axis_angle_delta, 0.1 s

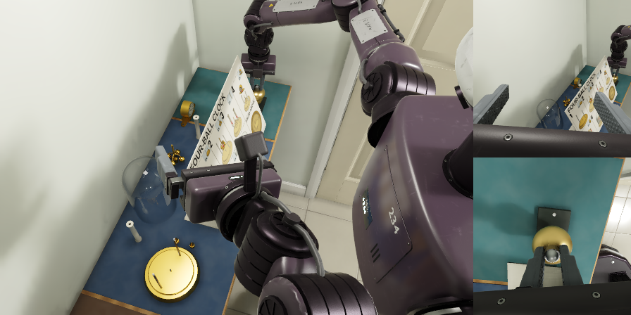R 304 -680 99, 0 0 -100, -100 6 0, 19. L 401 -47 592, 42 -83 -36, -90 -34 -27, 110. Base. Camera 347 255 1017, 2 -57 -82, -100 -3 0

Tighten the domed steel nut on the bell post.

right position: 0.0 0.0 0.0; rotation: 0.00 0.00 -1.00 25.5; gripper: 0.9
left position: 0.0 0.0 0.0; rotation: -0.99 0.08 0.12 0.1
base: 0.0 0.0 0.0
